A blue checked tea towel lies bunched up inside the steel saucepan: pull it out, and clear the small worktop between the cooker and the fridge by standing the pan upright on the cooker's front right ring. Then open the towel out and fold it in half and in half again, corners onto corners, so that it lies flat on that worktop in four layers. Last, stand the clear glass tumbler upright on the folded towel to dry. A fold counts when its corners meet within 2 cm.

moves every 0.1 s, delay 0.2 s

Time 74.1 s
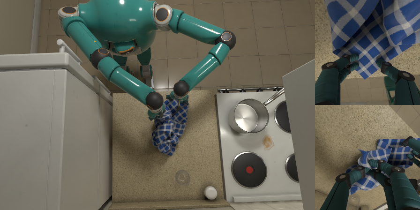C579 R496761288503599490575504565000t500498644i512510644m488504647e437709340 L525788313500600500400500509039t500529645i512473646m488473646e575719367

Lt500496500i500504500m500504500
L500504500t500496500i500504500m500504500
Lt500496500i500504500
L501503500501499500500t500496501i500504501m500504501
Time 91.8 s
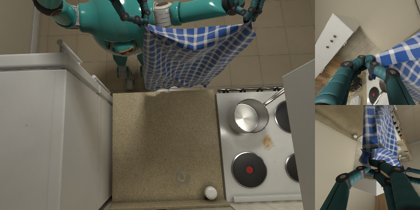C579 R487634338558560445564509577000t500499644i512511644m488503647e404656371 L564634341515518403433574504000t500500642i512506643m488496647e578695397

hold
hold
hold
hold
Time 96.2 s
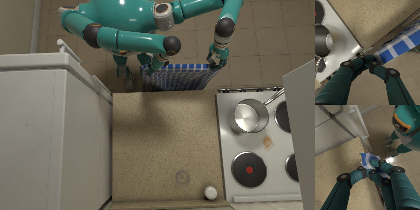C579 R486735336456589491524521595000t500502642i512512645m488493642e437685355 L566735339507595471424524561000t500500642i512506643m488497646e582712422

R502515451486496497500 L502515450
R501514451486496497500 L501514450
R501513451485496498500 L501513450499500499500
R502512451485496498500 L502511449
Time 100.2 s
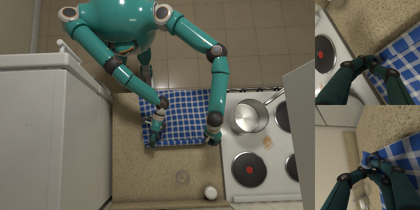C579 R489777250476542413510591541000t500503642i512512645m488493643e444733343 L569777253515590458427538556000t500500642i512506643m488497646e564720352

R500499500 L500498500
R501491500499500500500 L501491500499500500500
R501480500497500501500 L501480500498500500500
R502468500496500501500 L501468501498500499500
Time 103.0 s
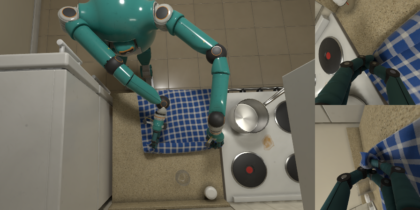C579 R492776249480534408513594532000t500503642i512512645m488493643e445735344 L572776249517586453427544553000t500500642i512506643m488497646e564721351

hold
R500499500500500500500
hold
R500500500
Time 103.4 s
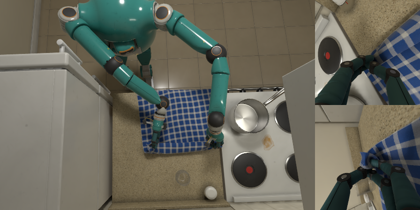C579 R492777249480535408512594533000t500503642i512512645m488493643e444735344 L572776249517586453427544553000t500500642i512506643m488497646e564721351

L500499500
hold
L500499500
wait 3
Rt500515489i500486493m500491494 Lt500485490i500510494m500516490
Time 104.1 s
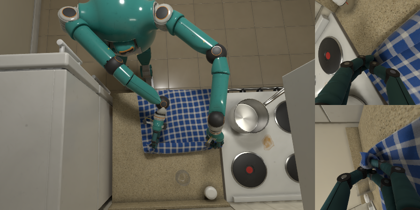C579 R492776249480535408513594533000t500503642i512512645m488493643e444735344 L572776249517586453427544553000t500500642i512506643m488497646e564721352

Rt500494499i500501499m500512502 Lt500506500i500489502m500496498
Rt500471504i500519502m500534505 Lt500525504i500469504m500479501
Rt500465505i500525502m500539505 Lt500538505i500464504m500471501
Rt500466505i500523501 Lt500536504m500473501
Rt500477501i500512500m500524501 Li500478500m500480499
Rt500489500 Lt500507499m500489499
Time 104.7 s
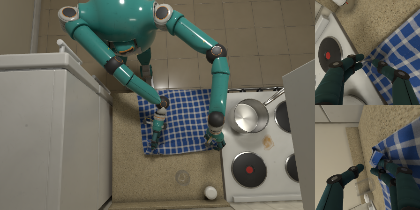C579 R492776249480535408513594533032t500476646i512530647m488521647e444735344 L572776249517586453427544553032t500527646i512478647m488476647e564721352

Lt500502500m500495500
Li500497500
hold
hold
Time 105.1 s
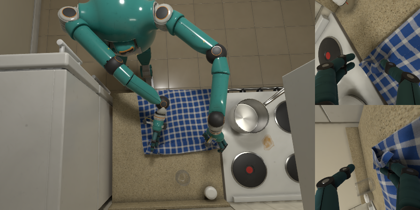C579 R492776249480535408513594533059t500461646i512538647m488537647e445735344 L572776249517586453427544553059t500539645i512463646m488462646e564721352

hold
hold
hold
R501496504502500501500 L500494502
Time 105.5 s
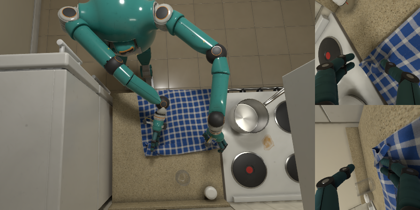C579 R492776249480535408513594533059t500461646i512538647m488538647e445735344 L572776249517586453427544553060t500539645i512462647m488462647e564721352

R502487510504500502500 L499485506e503489505
R502478516507501503500 L499476512
R503474520509501504500 L498471517
R503476520509501504500 L498474520502503500500
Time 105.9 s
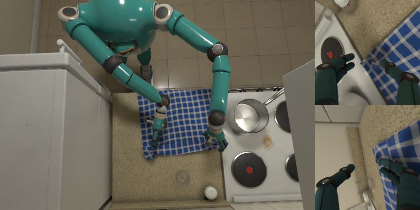C579 R492773252479538410511592537060t500461646i512538647m488538647e444730343 L572771251517586453427544553060t500539645i512462647m488462647e565719353

R502481516508501503500 L498483522506507500500
R501488510505500502500 L498491524509510500500
R501494504 L498496526510512500500
L498499528511513500500
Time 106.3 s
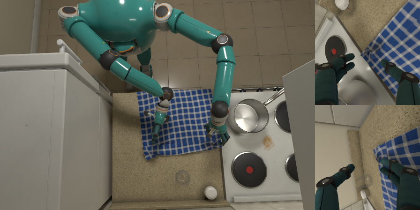C579 R493763260476548415506588548060t500461646i512538647m488538647e443719343 L571762260514589456432541560060t500539645i512462647m488462647e569713360

L498501529511513500500
L498502529511513500500
L498502529511513500500
L498503529511513500500
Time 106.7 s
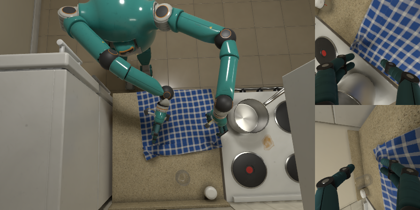C579 R493763260476548416506587548060t500461646i512538647m488538647e443717344 L569762273507595469445530578060t500539645i512462647m488462647e572712365

L498504528511513500500
L498507527511513500500
L498510528510513500500
L498516529509512500500
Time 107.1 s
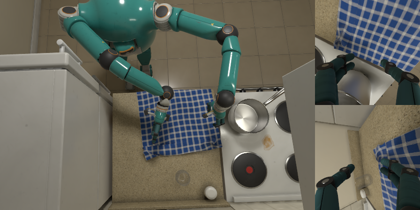C579 R493763260476548416506587548060t500461646i512538647m488538647e443717344 L569764286503599484463516591060t500539645i512462647m488462647e575711370

L497523531508512501500
L497524528507510501500e506501515
L498519521505508501500e504499511
L499512512
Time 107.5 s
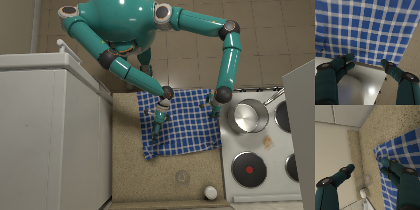C579 R493763260476548416506587548060t500461646i512538647m488538647e443717344 L567772300501600496480504598060t500539645i512462647m488462647e578712375

L500505505501502500500
hold
hold
hold
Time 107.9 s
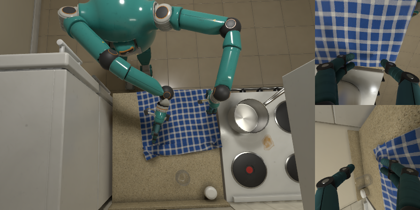C579 R493763260476548416506587548060t500461646i512538647m488538647e443717344 L567776304500600499487501599060t500539645i512462647m488462647e579712378

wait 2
R499501501502500501500
R496504503504501502500
R493507504506501503500
R492509506509501504500e498497500
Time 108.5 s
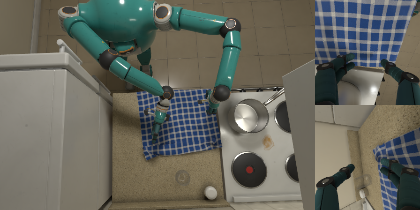C579 R493763261475549417505587550060t500461646i512538647m488538647e443717344 L567776304500600499487501599060t500539645i512462647m488462647e579712378

R490510508512501504500e498493501
R489511511514500505500e498492500
R487512514516500505500e497490500
R486513516518500505500e498491500
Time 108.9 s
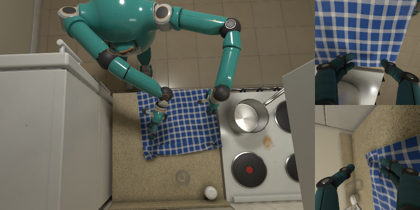C579 R489767264471560425501578562060t500461646i512538647m488538647e442716343 L567776304500600499487501599060t500539645i512462647m488462647e579712378

R487512518519500504500e498490501
R488511521521499503500e497490500
R489508522521499502500e497489502
R491507523521499500500e498489503
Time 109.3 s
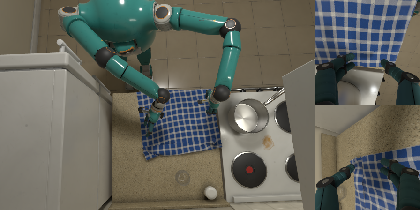C579 R483774272467576444495558581060t500461646i512538647m488538647e441711343 L567776304500600500487501599060t500539645i512462647m488462647e579712378

R494506524521498498500e496490500
R496502523520497497500e495489500
R498500523518497496500e497489501
R500499521517498495500e497492501
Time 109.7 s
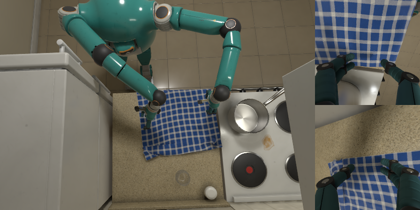C579 R479776283469590469493531595060t500461646i512538647m488538647e439706344 L567776304500600499487501599060t500539645i512462647m488462647e579712378

R502497518515498494500e499493501
R503497516513498494500e498494500
R503494513510498495500e497493501
R503495511508498495500e497494500
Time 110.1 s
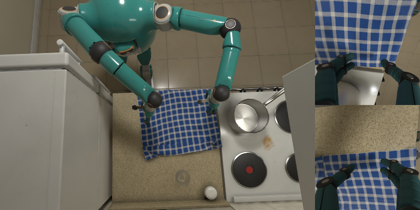C579 R480776292477597490490508599060t500461646i512538647m488538647e438702345 L567776304500600500487500599060t500539645i512462647m488462647e579712378

R503497508506499496500e499497500
R502499504504500498500e500500501
hold
hold
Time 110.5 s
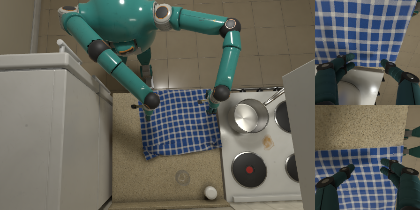C579 R481774297484599501489497599060t500461646i512538647m488538647e437699345 L567776304500600500487500599060t500539645i512462647m488462647e579712378

R500501500500500500500
R500500500
hold
R500505500 L500508500
R500512501e495504496 L500519500
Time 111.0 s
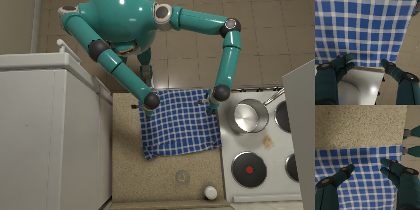C579 R481774297484599501488497599060t500461646i512538647m488538647e437699345 L567776304500600499487501599060t500539645i512462647m488462647e579712378

R500519501e493508492 L500524500
R500521500e494510492 L500523499
R500520501500499500500e496510493 L500516500
R500515501
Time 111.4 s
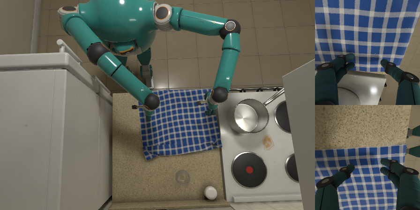C579 R481781297484599501488497599060t500461646i512538647m488538647e435703342 L567786304500600500487500599060t500539645i512462647m488462647e579715377

R500510502
hold
hold
L500500500
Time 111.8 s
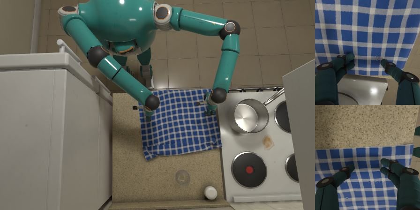C579 R481786298484599501488497599060t500461646i512538647m488538647e435705341 L567787304500600499487501599060t500539645i512462647m488462647e579715377

R500500500
R501501498500500502500 L500500499
R502501496500500505500 L500501498
hold
R500500500500500502500
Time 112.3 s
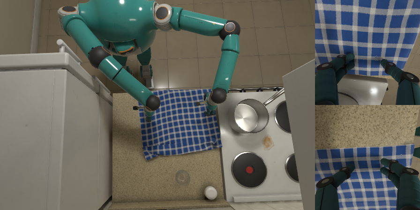C579 R482786297482598501488497599060t500461646i512538647m488538647e436706341 L567787304500600499487501599060t500539645i512462647m488462647e579715377

R499500500 L500499500
hold
hold
hold
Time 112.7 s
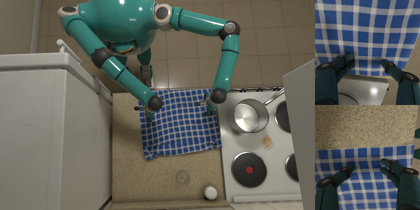C579 R482786297479598501488496599060t500461646i512538647m488538647e438709342 L567787304500600499487501599060t500539645i512462647m488462647e579715376

R500501500 L500501500
R499503500 L500503500
R499504500 L500505500
R499504500 L500505500
R499504500 L500505500
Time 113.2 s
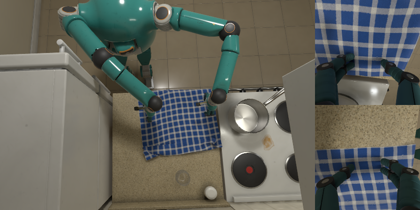C579 R482787297479598501488496599060t500461646i512538647m488538647e438710342 L567788303500600499487501599060t500539645i512462647m488462647e579715376

R499504500 Li500499500
R500504499
R500505499
Lt500499500
Rt500499500 L500505500i500499500
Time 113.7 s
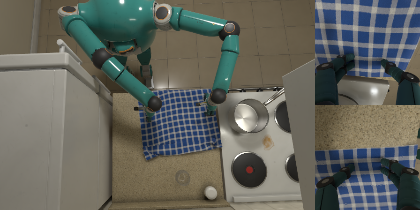C579 R481788297479598501488497599059t500462646i512538647m488539647e438710341 L567788303501600499487501599060t500540645i512463646m488462646e579715376

R500505500m500499500
hold
Rt500501500i500498500m500498500 L500505500t500498500i500501500m500501500
Rt500505500i500495500m500495500 Lt500495500i500505500m500505500
R500504500 L500504500
Ri500495500
Rt500505500i500495500 Lt500495500i500505500m500505500
Rt500505500i500495500m500495500 Lt500495500
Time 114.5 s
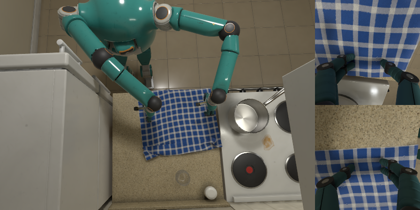C579 R481788297479598501488497599056t500463646i512534647m488538646e438710341 L567788303501600499487501599056t500537645i512464646m488464646e579715376

Rt500505500i500495500 Lt500495500i500505500m500505500
Rt500505500i500495500 Lt500495500m500504500
Rt500505500i500495500m500495501 Lt500495500i500505500m500504500
Rt500505500i500495500 Lt500495500m500504500
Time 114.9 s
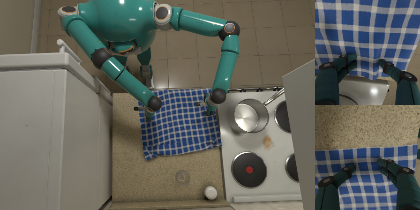C579 R481788297479598501488497599050t500465646i512529647m488536646e438710341 L567788303500600499487501599049t500534645i512468646m488468646e579715376

Rt500506500i500495500m500495500 L500505500t500495500i500504500m500504500
Rt500506500i500495500m500495500 Lt500495500i500504500m500504500
Rt500506500i500495500 Lt500495500i500504500m500504500
Rt500506500i500495500m500495500 Lt500495500i500504500m500504500
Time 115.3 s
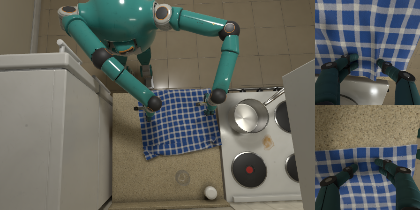C579 R481788297479598501488497599042t500470646i512523647m488534647e438710341 L567788304500600499487501599041t500530645i512472646m488471646e579715376

Rt500506500i500495500m500495500 Lt500495500i500504500m500504500
Rt500506500i500495500 L501504500t500495500i500504500m500504500
Rt500506500i500495500m500495500 Lt500495500i500504500m500504500
R500505500t500506499i500495500m500499500 L501505499t500495500i500504500m500504500
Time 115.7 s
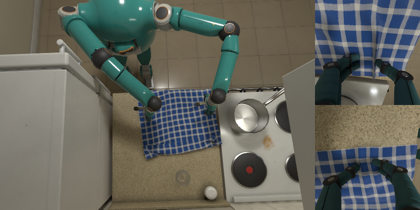C579 R481788297479598501488497599033t500475646i512517647m488532647e438710341 L567788304500600499487501599033t500526645i512476646m488476646e579715376

Rt500506499i500495500m500501500 Lt500495500i500504500m500504500
Rt500506500i500495500m500501500 L501504499t500501500i500504500m500504500
Rt500505500i500495500 Lt500501500i500504500m500504500
Rt500505500i500494500 Li500504500m500504500
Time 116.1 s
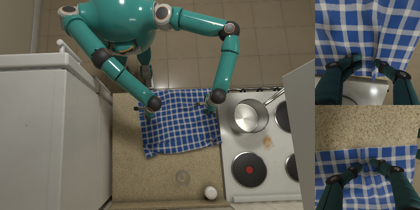C579 R481788297479598501488497599024t500481645i512512647m488531646e438710341 L567788304500600500487500599025t500522645i512480646m488480646e579715376

Rt500506500i500494500 L501505500i500504500m500504500
Ri500494500 Lt500501500i500504500m500504500
Rt500505500i500494500 Li500504501m500504501
Rt500506500 Li500504501m500504501
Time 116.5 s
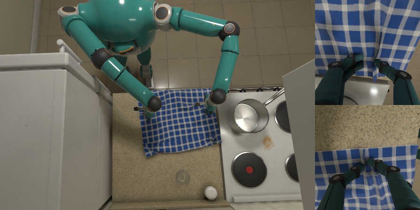C579 R481788296479598501488497599016t500486646i512506647m488532646e438710341 L567788303500600499487501599022t500523645i512484646m488484646e579715376

R500505501 Li500504500m500504500
Rt500506500 Lt500501500i500505500m500505500
Rt500507499 Li500505500m500505500
Rt500505499 Li500504500
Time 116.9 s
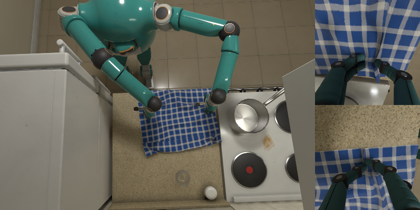C579 R481788296479598500488497599011t500490646i512503648m488532646e438710341 L567788303500600499487501599019t500525645i512488646m488489646e579715376

Rt500511495i500490495m500493499 Li500504500m500504500
R500505502t500521488i500482490m500484497 Lt500501501i500504501m500504501
Rt500530481i500474485m500477494 Li500504501m500504501
Rt500529481i500474484m500481494 Li500504501m500504501
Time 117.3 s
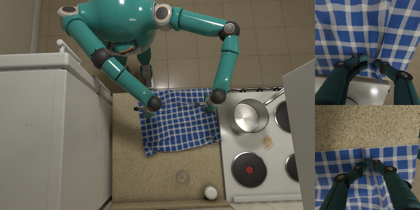C579 R481788296479598500488497599009t500492647i512504648m488531646e438710341 L567788303500600499487501599014t500525645i512494646m488494646e579715376

R500504501i500474485 Lt500493499i500505498m500504498
Rt500525484m500492498 L501505502t500481493i500512493m500512493
Rt500523485m500493498 Lt500472487i500519488m500519488
R501505500 Lt500476488i500518489m500518490
